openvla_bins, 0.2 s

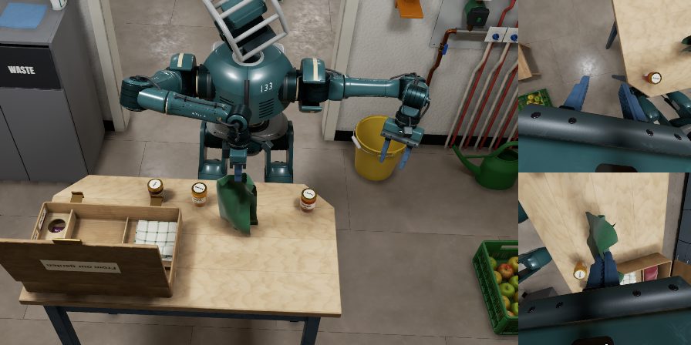R -62 12 1754, -4 78 63, -2 63 -78, 2. L 396 -33 1750, -20 86 47, -89 -35 27, 50. Base. Camera 1586, 3 -66 -75

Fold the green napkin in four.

120 130 127 128 128 128 0 128 128 128 128 128 128 116 128 128 128
